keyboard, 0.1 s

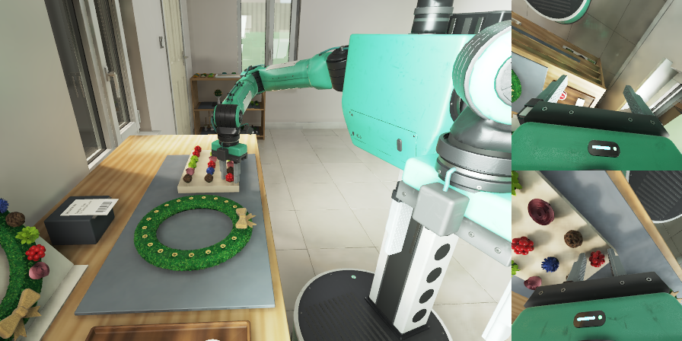R -82 436 865, 0 100 0, 85 0 -52, 42. L 193 232 225, 0 100 0, 35 0 -94, 110. Base. Camera 485, 0 43 90, 100 -1 0

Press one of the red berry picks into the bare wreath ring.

-
